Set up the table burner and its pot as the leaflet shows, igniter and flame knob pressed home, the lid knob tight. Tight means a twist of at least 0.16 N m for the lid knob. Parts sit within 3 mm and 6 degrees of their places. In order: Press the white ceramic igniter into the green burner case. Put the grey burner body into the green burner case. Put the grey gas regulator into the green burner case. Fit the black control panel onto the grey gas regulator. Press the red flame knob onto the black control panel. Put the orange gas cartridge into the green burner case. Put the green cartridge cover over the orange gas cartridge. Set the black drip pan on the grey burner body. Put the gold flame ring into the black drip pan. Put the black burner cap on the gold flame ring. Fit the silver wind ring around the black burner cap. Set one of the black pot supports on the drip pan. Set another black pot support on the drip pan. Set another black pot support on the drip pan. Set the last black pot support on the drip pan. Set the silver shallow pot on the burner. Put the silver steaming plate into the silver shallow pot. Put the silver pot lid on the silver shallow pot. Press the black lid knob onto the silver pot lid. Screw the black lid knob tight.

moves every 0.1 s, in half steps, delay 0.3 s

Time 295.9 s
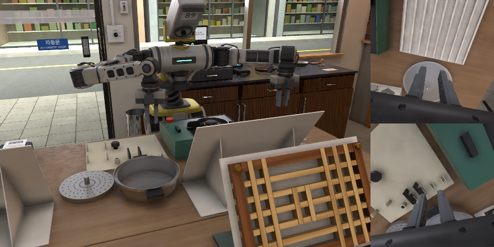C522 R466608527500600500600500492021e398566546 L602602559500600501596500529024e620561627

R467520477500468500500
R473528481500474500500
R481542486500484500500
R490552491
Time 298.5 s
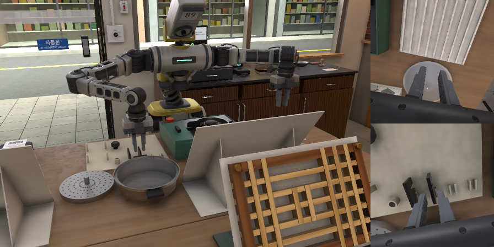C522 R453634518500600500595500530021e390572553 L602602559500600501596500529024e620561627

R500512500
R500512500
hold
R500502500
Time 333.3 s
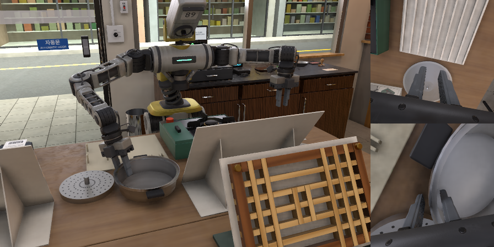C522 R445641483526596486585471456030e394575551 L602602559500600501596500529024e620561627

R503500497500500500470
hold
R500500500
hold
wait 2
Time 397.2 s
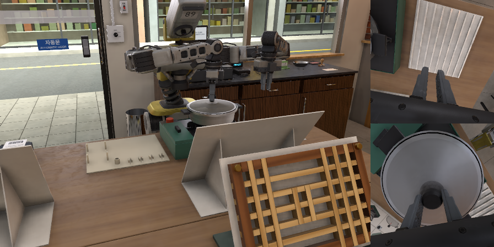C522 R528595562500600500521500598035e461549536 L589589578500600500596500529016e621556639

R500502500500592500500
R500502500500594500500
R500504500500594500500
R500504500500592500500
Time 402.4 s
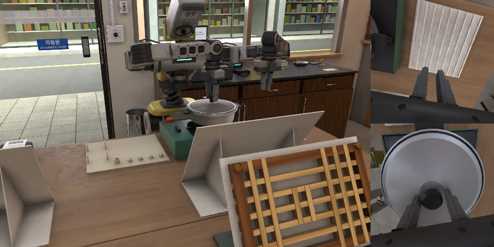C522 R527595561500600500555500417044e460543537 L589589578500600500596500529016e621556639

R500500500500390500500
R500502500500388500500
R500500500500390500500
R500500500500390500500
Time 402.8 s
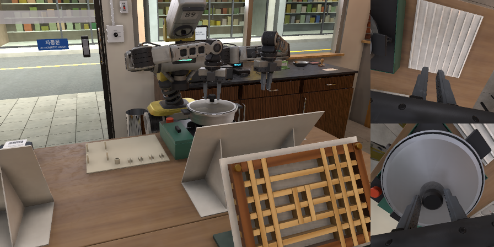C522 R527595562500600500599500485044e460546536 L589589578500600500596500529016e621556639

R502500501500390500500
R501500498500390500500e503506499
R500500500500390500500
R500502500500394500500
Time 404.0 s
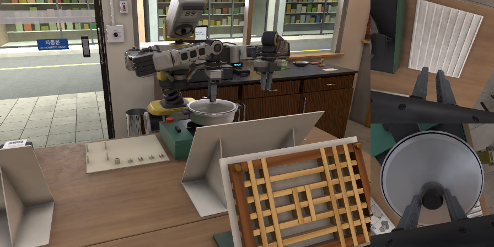C522 R528595561500600501487499599044e461553536 L589589578500600500596500529016e621555639

R500500500500500500460
R500500500500500500460
R500500500500500500462
hold
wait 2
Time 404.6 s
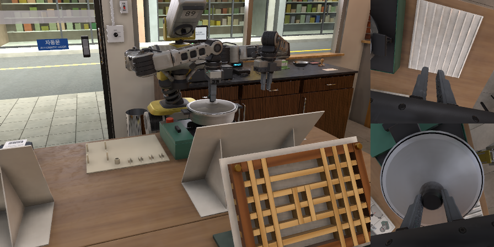C522 R528595561500600501487499599035e461553536 L589589578500600500596500529016e621555639

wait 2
R500500500500510500500
R500502500500530500500
R500504500500554500500
R500506500500576500500
R500506500500590500500
R500506500500594500500
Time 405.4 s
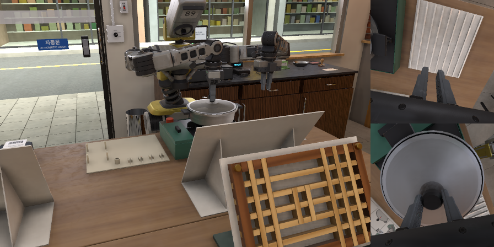C522 R528595561500600501503499600035e461552536 L589589578500600500596500529016e621555639

R500504500500594500500
R500504500499594502500
R500504500499594502500
R500504500500594500500
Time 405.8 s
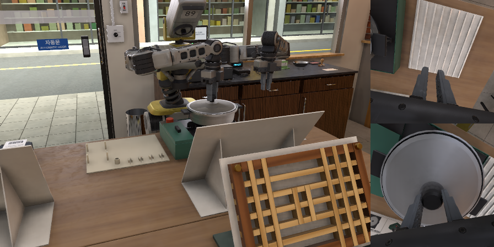C522 R528595561500600500557499582035e461551536 L589589578500600500596500529016e621555639

R500504500500594500500
R500504500500594500500
R500506500502594501500
R500504500502596501500
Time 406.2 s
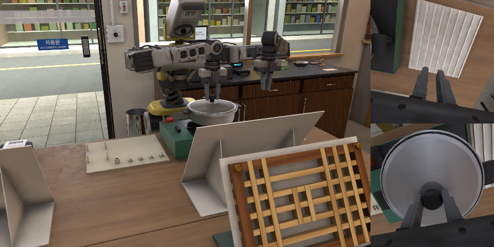C522 R528595561501600500598499517035e460549536 L589589578500600500596500529016e621555639

R500504500500596500500
R500504500500594500500
R500504500502594501500
R500506500502594501500
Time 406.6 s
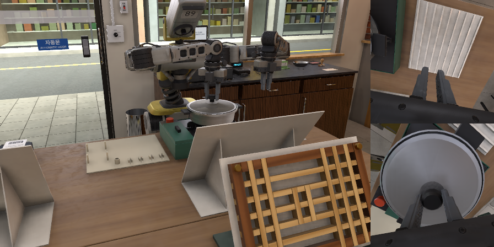C522 R528595561500600500586500449035e460547536 L589589578500600500596500529016e621555639

R500504500502594501500
R500504500502596501500
R500504500502596501500
R500506500502594501500
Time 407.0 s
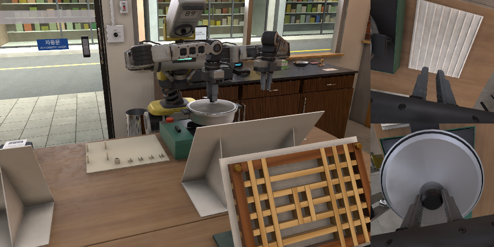C522 R527595561500600500541500409035e460545536 L589589578500600500596500529016e621555639

R500506500502594501500
R500504500502594501500
R500504500502594501500
R500504500500594500500
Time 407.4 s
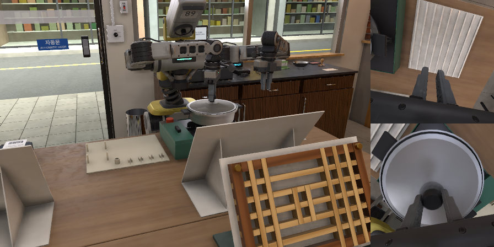C522 R527595561500600500463500407035e460542537 L589589578500600500596500529016e621555639

R500504500501596498500
R500506500501596498500
R500506500500594500500
R500504500501594498500
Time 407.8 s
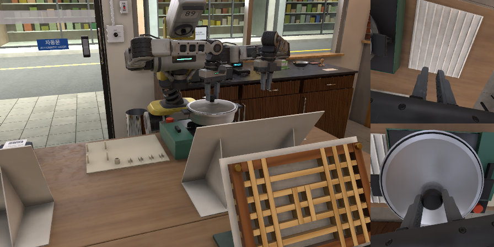C522 R527595561500600500416500446035e460538538 L589589578500600500596500529016e621555639

R500504500501594498500
R500504500500594500500
R500504500500594500500
R500504500500594500500
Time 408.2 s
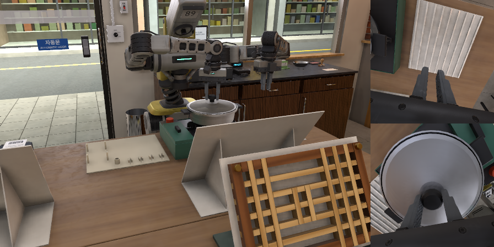C522 R527595561500600500401500514035e459535539 L589589578500600500596500529016e621555639

R500506500500584500500
R499506502500566500500
R500504500500542500500
R500504500500518500500
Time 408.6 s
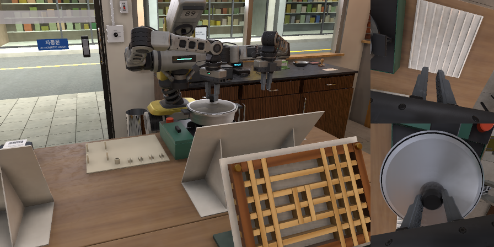C522 R528595561500600500433500575035e459531541 L589589578500600500596500529016e621555639

hold
hold
hold
R500500500500500500514
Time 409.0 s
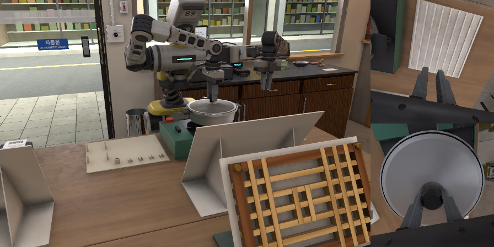C522 R528595561500600500462500593035e460521546 L589589578500600500596500529016e621555639

R500502500500500500509e501486509
hold
R500502500
hold
hold
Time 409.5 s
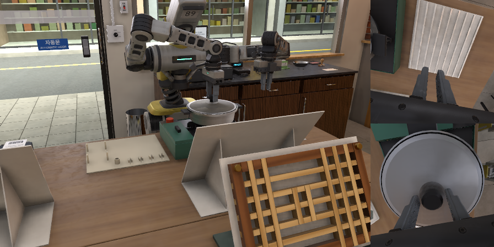C522 R528595561500600501462499593049e460519547 L589589578500600500596500529016e621555639

R500500500500488500500
R500500500500466500500
R500498500500440500500
R500498500500414500500
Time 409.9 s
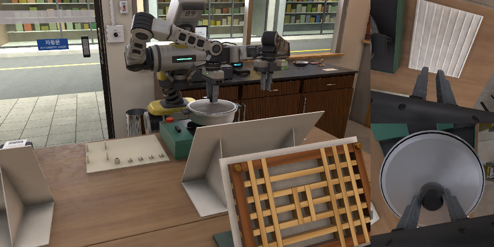C522 R528596561500600500462500593044e460519547 L589589578500600500596500529016e621555639

R500500500500400500500
R500500500501396498500
R501500498501394498500
R501502498498394499500
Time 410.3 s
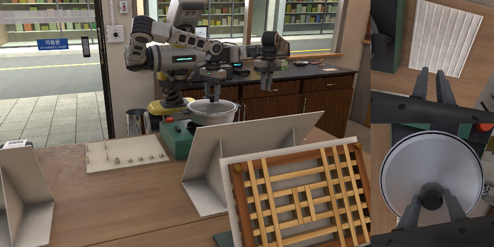C522 R527596562500600500427499568044e460522545 L589589578500600500596500529016e621555639

R500502500498394499500
R500500500500394500500
R500498500500394500500e500518494
R500500500500394500500
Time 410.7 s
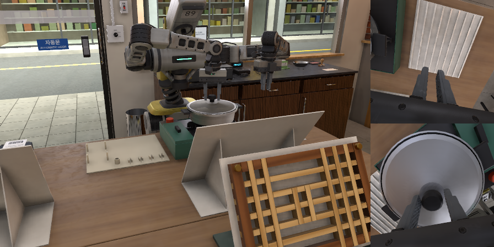C522 R528596561500600500400500495044e459529541 L589589578500600500596500529016e621555639

R500502500500394500500
R501502498500394500500
R500500500500394500500
R499500502500394500500
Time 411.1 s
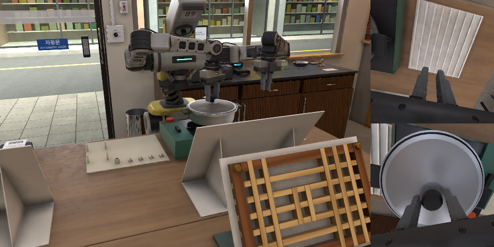C522 R528596561500600500434500425044e459534540 L589589578500600500596500529016e621555639

R500502500500394500500
R500502500500394500500
R498502499500394500500
R500500500500394500500e499512496
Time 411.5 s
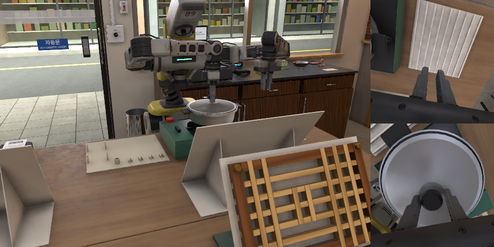C522 R528596561500600500508500400044e459539538 L589589578500600500596500529016e621555639

R500500500500394500500
R500500500500394500500
R499500502500394500500
R500500500500394500500
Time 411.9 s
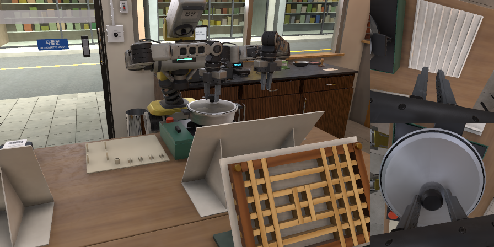C522 R527596561500600500577500436044e460543537 L589589578500600500596500529016e621555639

R500500500500394500500
R500500500500394500500
R501500503500394500500
R501500503500394500500
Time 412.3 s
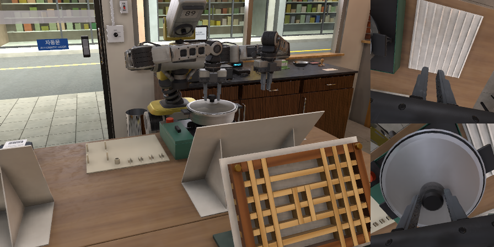C522 R527596561500600500599500511044e460546536 L589589578500600500596500529016e621555639

R500500500500394500500
R500502500500392500500
R500500500500404500500
R500500500500428500500
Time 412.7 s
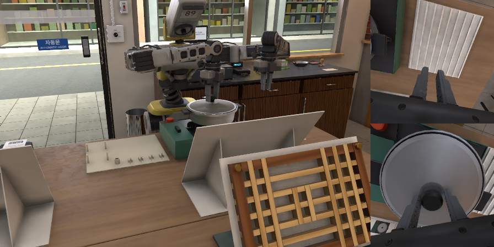C522 R528596562500600500561500579044e461549536 L589589578500600500596500529016e621555639

R500500500500454500500
hold
R500500500500496500500
hold
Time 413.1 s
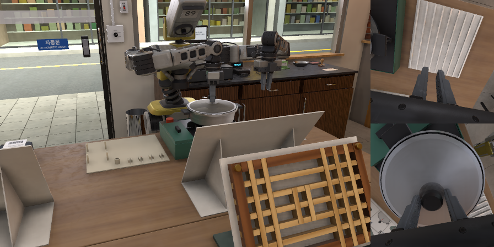C522 R527596562500600500496500600044e461552536 L589589578500600500596500529016e621555639

hold
R500500500500500500460
R500500500500500500460
R499500502500500500465
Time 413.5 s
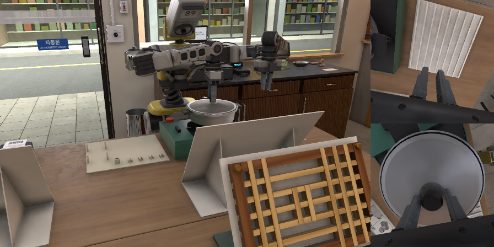C522 R527596562500600500487500599044e461552536 L589589578500600500596500529016e621555639

hold
hold
R500500500
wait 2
R500500500500512500500
R500502500500530500500
R500504500500554500500
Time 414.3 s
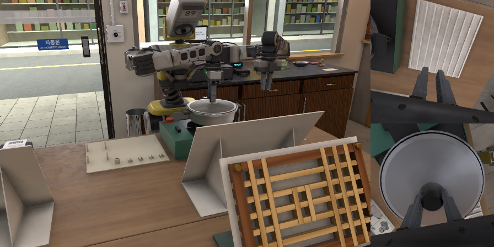C522 R527596562500600500487500599035e461552536 L589589578500600500596500529016e621555639

R500504500500576500500
R500504500500588500500
R500504500500594500500
R500504500500594500500
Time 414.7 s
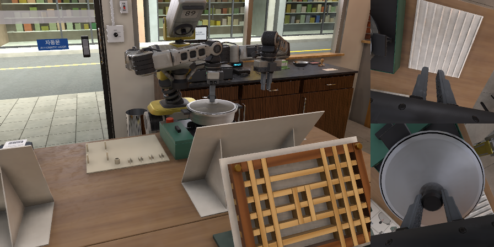C522 R527596562500600500509500600035e461551536 L589589578500600500596500529016e621555639

R500504500500594500500
R500504500500594500500
R498504499500594500500
R498504499500596500500
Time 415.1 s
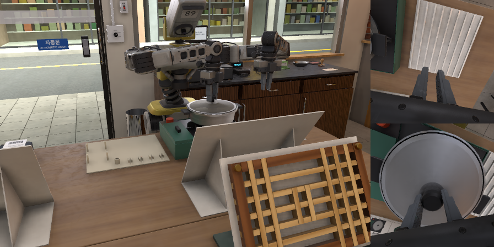C522 R527596562500600500570500571035e460550536 L589589578500600500596500529016e621555639

R498504499502596501500
R500502500502594501500
R500504500500594500500
R498504499500594500500
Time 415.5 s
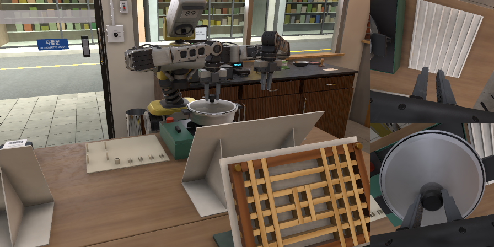C522 R527596562500600500600500508035e460548536 L589589578500600500596500529016e621555639

R498504499502594501500
R498502499500594500500
R498502499500594500500
R500504500502594501500
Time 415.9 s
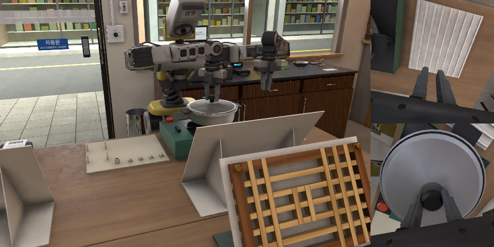C522 R528596562500600500581500441035e460546536 L589589578500600500596500529016e621555639

R500504500502594501500
R500504500500594500500
R500502500500594500500
R500504500502594501500
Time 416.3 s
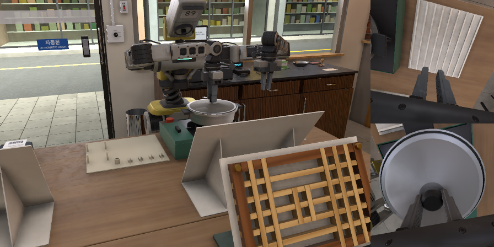C522 R527596562500600500523500403035e460543537 L589589578500600500596500529016e621555639

R500502500502594501500
R500502500500594500500
R500504500500592500500
R500504500500592500500
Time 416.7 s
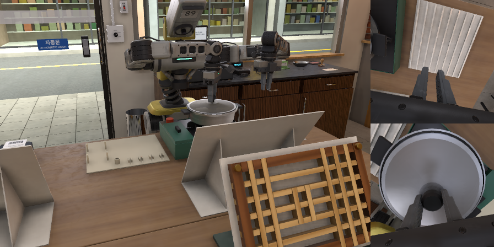C522 R527596562500600500454500411035e459540537 L589589578500600500596500529016e621555639

R500502500500594500500
R500502500500594500500
R500504500500594500500
R500504500500594500500
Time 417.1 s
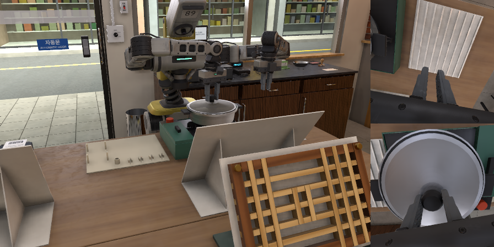C522 R527596562500600500408500462035e459537538 L589589578500600500596500529016e621555639

R500502500500594500500
R500502500500594500500
R500502500500594500500
R500504500500582500500
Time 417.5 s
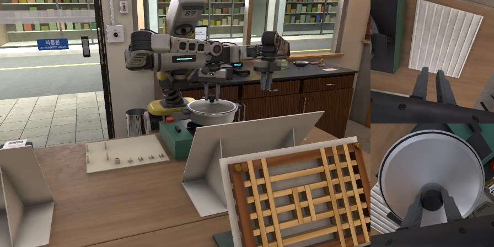C522 R527596562500600500405500531035e459533540 L589589578500600500596500529016e621555639

R499504502500562500500
R500504500500540500500
R500502500500518500500
hold
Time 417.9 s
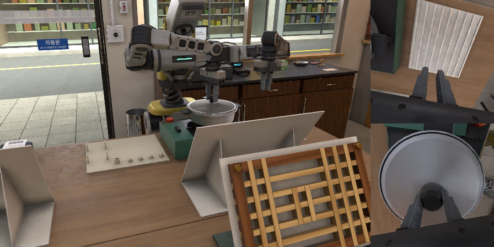C522 R527596562500600500440500580035e459529542 L589589578500600500596500529016e621555639

hold
hold
R500498500500500500514e500490506
R500498500500500500509e502482513
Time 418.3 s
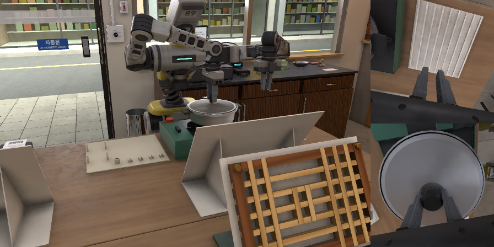C522 R527596562500600500462500593035e460520546 L589589578500600500596500529016e621555639

hold
R500498500500496500500
R502498501500476500500
R502500501500454500500
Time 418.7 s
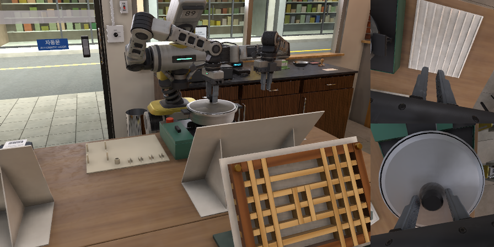C522 R527596562500600500462500593044e460518548 L589589578500600500596500529016e621555639

R500500500500426500500
R498500499501404498500
R498500499500396500500
R500500500500394500500
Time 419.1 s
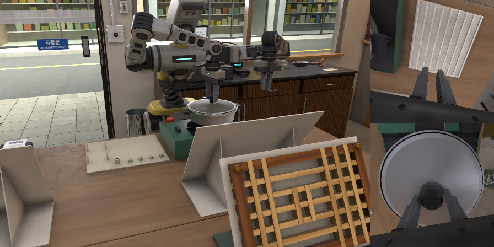C522 R527596562500600500447500585044e460519547 L589589578500600500596500529016e621555639

R502500501500394500500
R501500498500394500500
R501500498500394500500
R500500500501394498500
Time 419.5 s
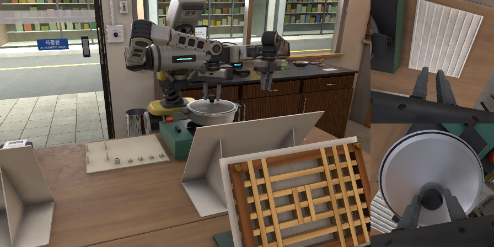C522 R527596562500600500403500525044e459526543 L589589578500600500596500529016e621555639

R500500500501394498500
R500500500498394499500
R500500500498394499500e502516494
R500500500500394500500
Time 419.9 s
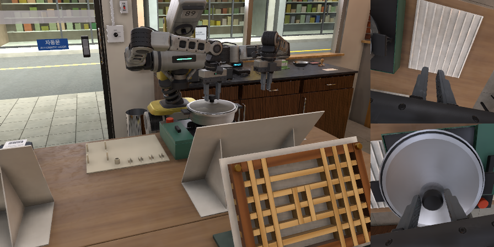C522 R527596562500600500410500456044e459532540 L589589578500600500596500529016e621555639

R500500500500394500500
R502500501500394500500
R500500500500394500500
R500500500500394500500
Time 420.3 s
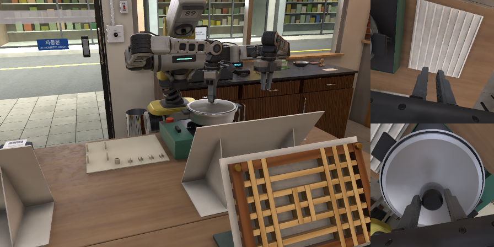C522 R527596562500600500479500402044e459536538 L589589578500600500596500529016e621555639

R500502500500394500500
R499502502500394500500
R500500500500394500500
R500500500500394500500e501508498
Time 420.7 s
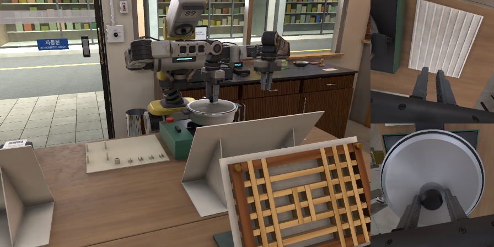C522 R527596561500600500555500417044e459541537 L589589578500600500596500529016e621555639

R500500500500394500500
R500500500500394500500
R500500500500394500500
R500500500500394500500
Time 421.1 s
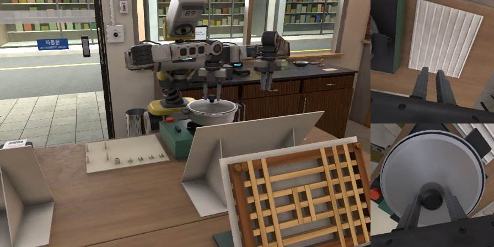C522 R528596562500600500596500472044e460544536 L589589578500600500596500529016e621555639

R499500502500394500500
R500500500500394500500
R500500500500394500500
R500500500500398500500
